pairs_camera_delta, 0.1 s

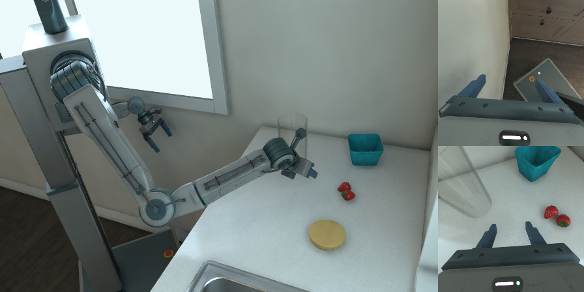R 272 78 1262, 52 28 81, 74 31 -59, 63. L -255 -20 1805, 52 76 38, -37 61 -70, 110. Camera 1798, -12 -81 -57

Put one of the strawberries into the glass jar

R: position x=+46 y=+11 z=-36 rotation rx=-2.3 ry=-8.0 rz=-1.3 grip=-6 | L: position x=+0 y=+0 z=+0 rotation rx=+0.0 ry=+0.1 rz=-0.1
